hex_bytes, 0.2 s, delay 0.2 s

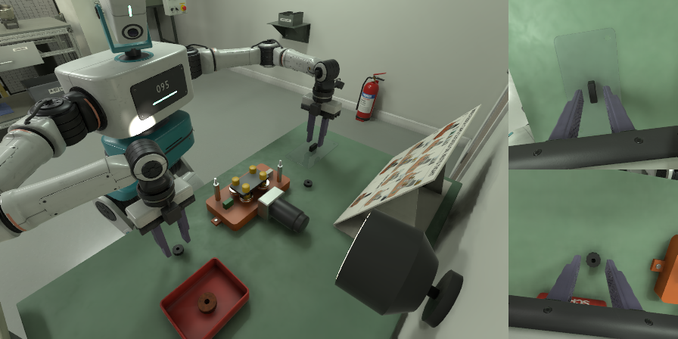R -196 536 366, 0 100 0, 69 0 73, 44. L 223 530 810, 0 100 0, 73 0 -69, 36. Base. Camera 575, -1 64 77, 100 1 0

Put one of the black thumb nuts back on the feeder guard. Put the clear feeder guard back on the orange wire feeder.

8057FC86D800800800A837F07FD880800800800B83800800800
